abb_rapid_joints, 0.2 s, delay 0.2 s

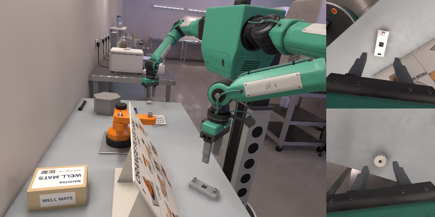R joints 84 91 -130 119 -117 52 -72, 315 -491 61, 0 -1 -100, 94 35 0, 54. L joints 36 89 -69 131 66 -67 -8, 336 412 142, 0 0 -100, 83 56 0, 61. Torso joints 761. Base. Camera 704 977 515, -30 -89 -34, -95 29 9
T_ROB_R: MoveAbsJ [84.4,90.8,-130.0,119.5,-117.0,51.6,-72.3], vmax, fine, tool0;
T_ROB_R: g_MoveTo 53.9;
T_ROB_L: MoveAbsJ [36.5,88.6,-69.1,131.4,66.4,-66.9,-8.4], vmax, fine, tool0;
T_ROB_L: g_MoveTo 60.6;
Set_torso [761.1];
Set_base [0.0,0.0,0.0];

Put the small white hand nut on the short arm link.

T_ROB_R: MoveAbsJ [81.3,87.3,-131.8,116.5,-119.4,46.2,-69.3], vmax, fine, tool0;
T_ROB_L: MoveAbsJ [36.9,89.0,-68.7,131.9,67.0,-67.3,-8.5], vmax, fine, tool0;
Set_torso [756.0];
Set_base [0.1,0.0,0.0];
